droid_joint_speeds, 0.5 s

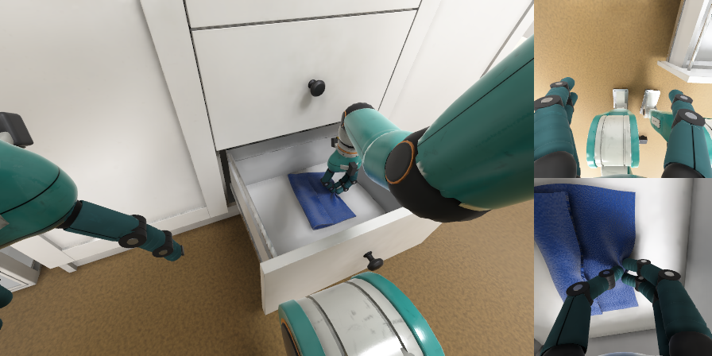R joints 60 6 49 63 -10 -72 70, 494 -383 133, 3 -2 -100, -17 -99 2, 0, tips 0 -8 145, 12 8 145, -12 5 144. L joints 70 42 -58 144 -135 115 7, 298 95 415, 0 0 -100, -1 -100 0, 126, tips 0 75 145, 12 -74 147, -12 -74 147. Torso joints 108. Camera 164 -30 626, 65 -26 -72, -37 -93 0

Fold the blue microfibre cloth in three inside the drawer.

[-0.09, -0.37, -0.25, 0.41, -0.53, 0.05, 0.35, 1.00, 0.000, 0.000, 0.000, 0.000, 0.000, 0.000, 0.000, 0.000, 0.000, 0.00, 0.00, 0.00, 0.00, 0.00, 0.00, 0.00, 0.00, 0.000, 0.000, 0.000, 0.000, 0.000, 0.000, 0.000, 0.000, 0.000, 0.000]
